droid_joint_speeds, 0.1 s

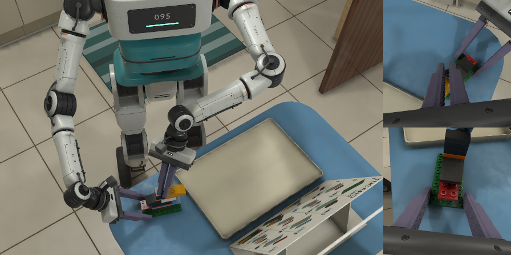R joints 45 21 -34 47 -94 82 -92, 549 -124 17, -5 73 -68, 100 7 0, 62. L joints 82 12 -96 85 -118 61 47, 559 -63 130, 40 -27 -87, -56 -83 0, 8. Torso joints 399. Base. Camera 1241 -133 1462, -56 12 -82, 18 98 3

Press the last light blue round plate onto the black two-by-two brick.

[0.00, 0.00, 0.00, 0.01, 0.00, 0.00, 0.01, 0.59, 0.00, -0.02, 0.00, -0.01, 0.00, 0.00, 0.00, 0.95, 0.000, 0.000, 0.000, 0.00]
